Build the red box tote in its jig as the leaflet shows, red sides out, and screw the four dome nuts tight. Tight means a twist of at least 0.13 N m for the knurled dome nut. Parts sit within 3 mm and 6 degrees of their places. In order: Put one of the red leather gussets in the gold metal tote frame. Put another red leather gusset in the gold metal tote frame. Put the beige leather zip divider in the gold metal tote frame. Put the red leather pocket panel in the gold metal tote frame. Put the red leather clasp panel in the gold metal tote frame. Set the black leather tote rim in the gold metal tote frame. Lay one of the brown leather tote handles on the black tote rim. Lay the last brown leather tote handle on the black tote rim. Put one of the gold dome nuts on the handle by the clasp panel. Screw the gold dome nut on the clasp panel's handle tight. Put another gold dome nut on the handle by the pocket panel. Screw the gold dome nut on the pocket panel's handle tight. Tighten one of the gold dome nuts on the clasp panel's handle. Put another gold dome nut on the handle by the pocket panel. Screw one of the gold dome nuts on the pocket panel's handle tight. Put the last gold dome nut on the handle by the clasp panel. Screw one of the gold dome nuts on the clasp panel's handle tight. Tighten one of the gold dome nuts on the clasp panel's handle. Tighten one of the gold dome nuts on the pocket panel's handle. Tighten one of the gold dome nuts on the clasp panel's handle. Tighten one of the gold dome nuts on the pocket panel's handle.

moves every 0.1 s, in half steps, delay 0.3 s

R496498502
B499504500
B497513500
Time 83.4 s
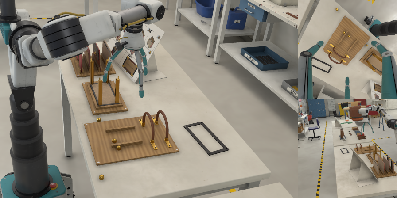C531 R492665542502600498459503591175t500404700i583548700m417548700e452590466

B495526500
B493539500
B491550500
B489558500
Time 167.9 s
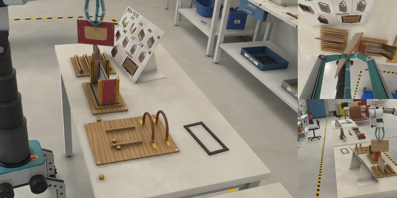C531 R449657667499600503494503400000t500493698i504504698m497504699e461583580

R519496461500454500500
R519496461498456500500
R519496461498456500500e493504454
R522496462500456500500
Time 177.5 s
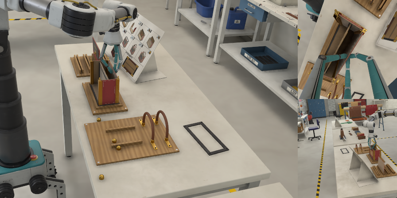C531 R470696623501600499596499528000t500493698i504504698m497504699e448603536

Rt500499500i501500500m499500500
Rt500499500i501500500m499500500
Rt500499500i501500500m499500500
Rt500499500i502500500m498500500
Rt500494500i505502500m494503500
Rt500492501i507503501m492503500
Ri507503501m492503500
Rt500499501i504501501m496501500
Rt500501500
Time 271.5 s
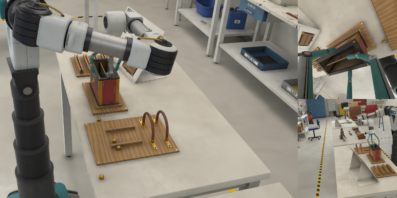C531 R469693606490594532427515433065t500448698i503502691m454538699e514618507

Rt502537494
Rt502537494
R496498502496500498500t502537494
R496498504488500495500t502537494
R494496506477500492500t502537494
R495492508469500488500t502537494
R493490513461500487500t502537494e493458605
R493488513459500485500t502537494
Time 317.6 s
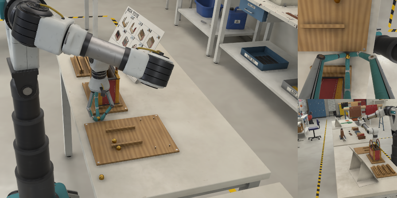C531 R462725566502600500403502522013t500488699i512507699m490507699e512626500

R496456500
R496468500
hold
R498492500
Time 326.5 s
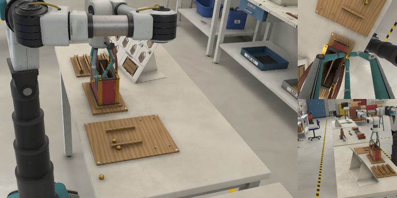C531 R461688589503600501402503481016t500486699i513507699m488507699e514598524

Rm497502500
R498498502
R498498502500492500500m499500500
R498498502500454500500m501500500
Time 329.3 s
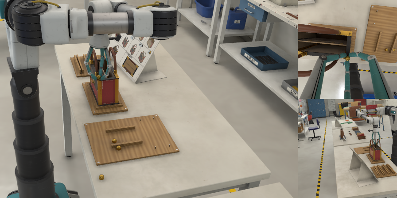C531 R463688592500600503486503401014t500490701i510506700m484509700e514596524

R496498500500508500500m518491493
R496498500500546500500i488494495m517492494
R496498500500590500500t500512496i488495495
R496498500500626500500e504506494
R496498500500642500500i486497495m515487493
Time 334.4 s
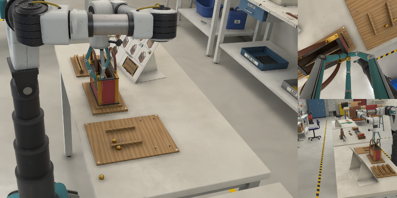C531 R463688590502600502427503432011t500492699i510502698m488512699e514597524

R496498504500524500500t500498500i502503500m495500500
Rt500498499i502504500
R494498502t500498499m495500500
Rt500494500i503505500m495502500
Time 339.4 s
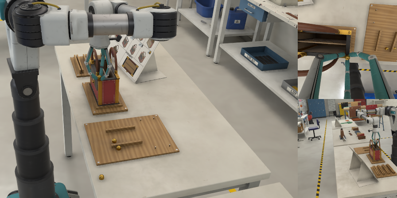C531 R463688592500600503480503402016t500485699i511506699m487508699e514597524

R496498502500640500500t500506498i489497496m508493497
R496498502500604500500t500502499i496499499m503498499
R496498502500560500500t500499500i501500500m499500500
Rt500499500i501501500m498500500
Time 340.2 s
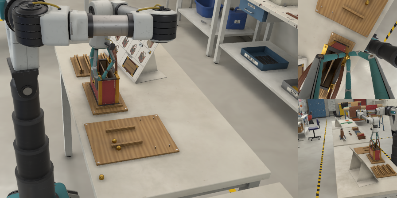C531 R461688589502600501402502480016t500486699i514503699m490511699e515598524

R498498500500358500500
R498498500500354500500e502488494
R498498500500360500500t500501501i497501501m500497501
R496498502500398500500t500503501i496500501m502496501
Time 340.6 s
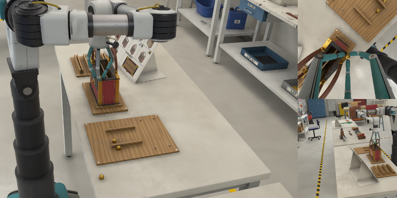C531 R462688590502600502416503446021t500484699i515506699m486511699e514598524

Ri496500500m503497500
Rt500502499i496498498m502499499
R496498500500502500500t500505498i492496497m507496497
R496498500500544500500t500509496i488493495m513493495
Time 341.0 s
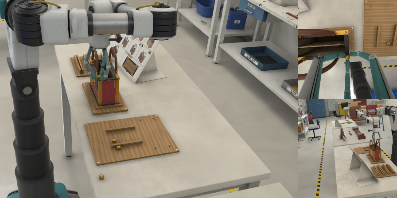C531 R463688592500600503477503403019t500484700i513507700m486508700e514596524

R496498500500590500500t500510496i487492494m514492494
R496498500500626500500t500509497m513493495
R496498500500642500500i485496495e502506496
R494498502500646500500i485499495m510491496
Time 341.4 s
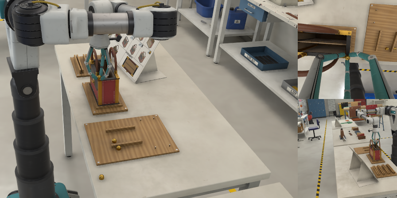C531 R463688592500600503480503402015t500486699i511506699m487507699e514596524

R494498502500640500500t500505499i488499497m507493497
R494496502500602500500t500502499i496499499m503498499
R496498502500558500500t500499500i501500500m499500500
R496498502500524500500i501501500m498499500
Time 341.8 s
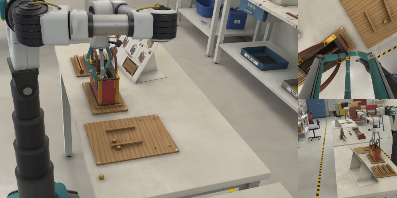C531 R463688590502600502420503440012t500488698i512502699m489508699e515598524

R496498502500502500500t500499500i501502500m496499500
R498498502500458500500t500499500m496499500
R498498502500410500500i500501499
R498498502500374500500t500499499e502488496
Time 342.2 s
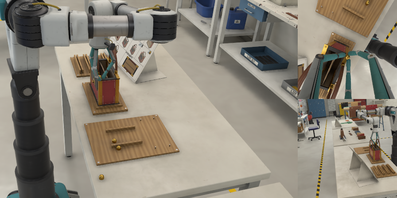C531 R461688589503600501402503480016t500486698i515502699m490511699e515598524

R496498500500358498500
R496498500500352498500t500501500
R496500500500358498500t500501500
R498498502500396500500
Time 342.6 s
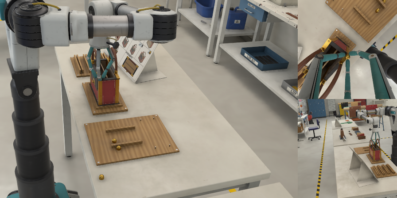C531 R462688590502600502416503446019t500485698i515504699m486510699e515598524

hold
Rt500499500i502502500
Rt500499501
Rt500498501i501502501
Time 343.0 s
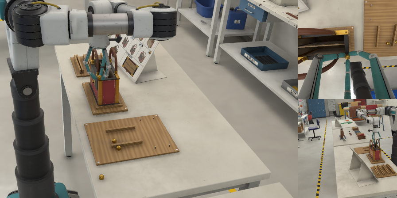C531 R463688592500600503477503403019t500485698i515504698m486510699e514596524

Rt500498501i500503501m499500500
Rt500502501i496502501m502497501
Ri495500501
Rt500503500i495499500m503497500
Rt500502500i496498499m503498499
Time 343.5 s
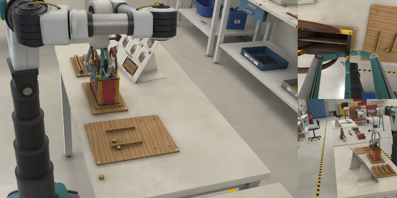C531 R463688592500600503486503401022t500484699i517506699m485510699e514596524

R496500500500526500500t500506498i492496497m508496497
R496498500500570500500t500509497i487493495m513493495
R496498500500610500500t500509496i486493494m514493494e502502496
R496498500500634500500t500508497m512492495
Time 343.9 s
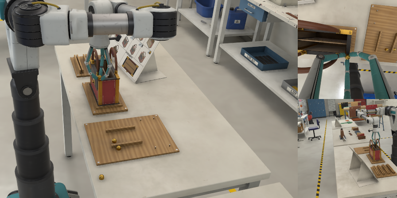C531 R463688592500600503486503401015t500487699i513507700m487507699e514596524

R496498500500642500500
R496498502500646500500i486495495
R496498502500622500500t500504499i493498498m506497498
R496498502500580500500t500501500i500501500m500499500e500502498
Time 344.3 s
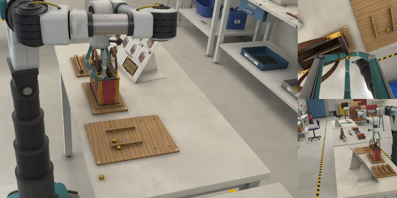C531 R463688590501600503434503425012t500488698i512505699m489506699e514597524

R498498502500540500500t500500499i500502500m498498500
Rt500499499i501502500m496498500
R498498500500480500500t500499500i501502500m495498500
R498500500500432500500t500498500
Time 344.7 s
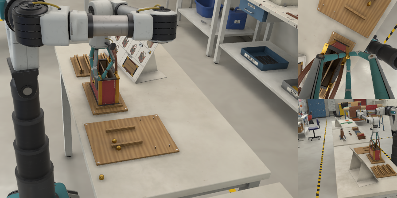C531 R461688589503600502403503478015t500487699i514505699m491510699e515599524

R496498500500390498500
R496498500500364498500t500499500i501501500m499500500e500490498
R496498500500354498500m499501500
R498498502498352500500t500499501i501502500m498501501
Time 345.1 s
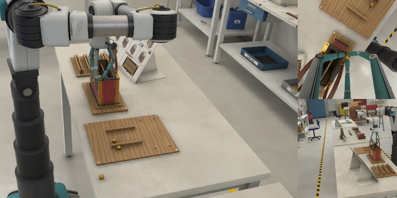C531 R462688589502600502407503462019t500485698i515507699m486508699e515598524

R498500502498376500500t500502501i495499500m503498501
R498498502500422500500
Rt500504500
Rt500503499i497498498m504498498
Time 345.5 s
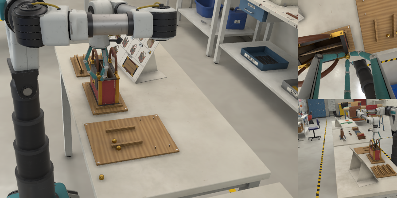C531 R463688591501600503462503407022t500483699i516508699m485509699e514597524

R494498500500522500500t500507497i493495496m510495495
R496498500500568500500t500510496i488493495m514492494e502500496
R496498500500610500500
R496498502500634500500
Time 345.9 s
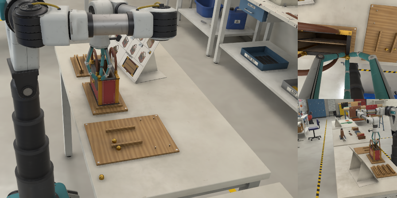C531 R463688592500600503485503401017t500485700i512507699m486508700e514596524

R496498502500642500500
R496498502500646500500m510491496e504506494
R496498502500622500500t500503499i493498498m505496498
R496498502500580500500t500501500i499500500m499500500
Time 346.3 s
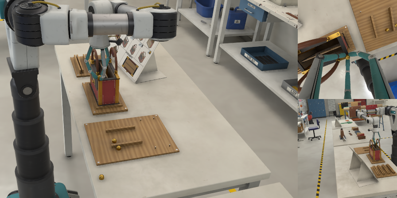C531 R463688590501600503434503425013t500488698i512504699m489508699e514597524

Rt500498500i502501500
R498498502500514500500t500498500i502502500m497501500
R498498500500480500500t500497500i502502500m497501500
R498498500500434500500
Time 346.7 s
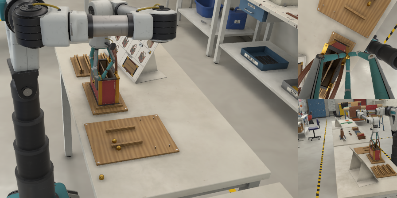C531 R461688589503600502403503478013t500488698i513503699m490508698e514598524

R496500500500390498500i501502500m498501500
R496500500500364498500t500498501i501503501m498501501e500490498
R496498500500354498500t500498501m497500501
R496498500498352500500t500498501i501502501
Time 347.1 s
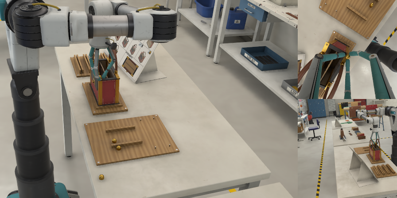C531 R462688589502600502407503463019t500485698i515505699m487509698e515598524

R498498500498376500500t500503501i495499500m503497500
R498498502500420500500i495498500
R498498502t500505500m504498500
Rt500504499i496498499m503498499
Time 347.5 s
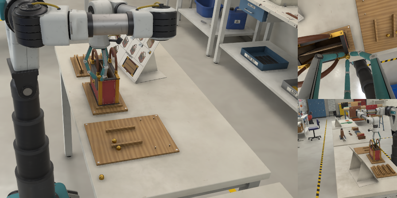C531 R463688591501600503462503408023t500483699i516508700m484509699e514597524

R496500500500524500500t500508497i492495497m509495497
R496498500500568500500t500511495i487492494m514492494e502500496
R496498500500610500500t500511495m514492494
R496498502500634500500t500509497i487494495
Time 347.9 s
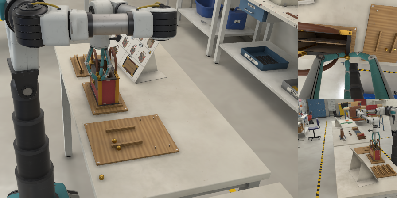C531 R463688592500600503486503401017t500485700i511507700m486508700e514596524

R494498500500644500500i485497495m512491495
R494498502500646500500i484499495m510490496e502506496
R494498502500622500500t500504499i492499498m505495498
R496496502500580500500t500500499i500499500m500501500
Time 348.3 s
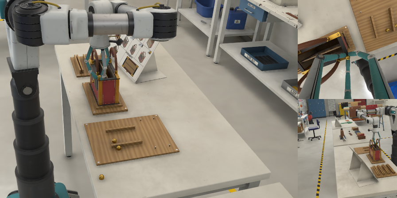C531 R463688590502600503434503425012t500488698i512502699m489509699e514597524

Rt500499500i501501500m498499500
R496498502500514500500t500499500i501502500m497499500
R496498502500480500500t500499500i501503500m496499500
R496498502500432500500t500499500
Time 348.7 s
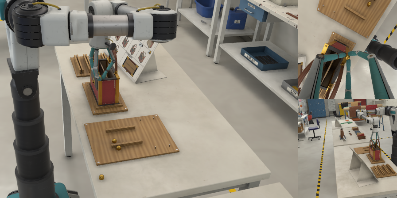C531 R461688589503600501403503478015t500487698i514501699m490511699e514598524

R496498502500390500500t500499499
R498498500500364500500
R498498500500354498500e500488498
R498498500500352498500m501500500
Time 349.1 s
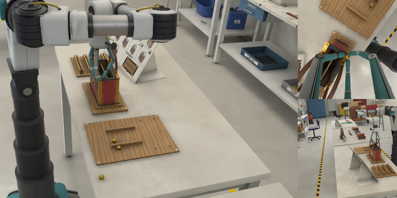C531 R462688589502600502407503462019t500485698i515504699m486510699e514598524

R496498500500376498500t500499501i501502500m499500500
R496500500500420500500t500498502i501504500
Rt500497502m498500501
Rt500498501
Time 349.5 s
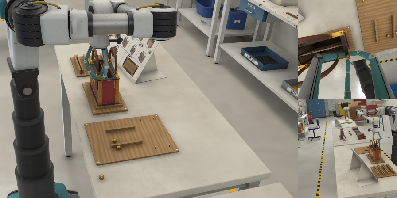C531 R463688591501600503462503407020t500485698i515504699m486510699e514596524

Ri500501500
Rt500498500m500499500
Rt500501501i497500500m502498500
Rt500504501i496498500m504497500
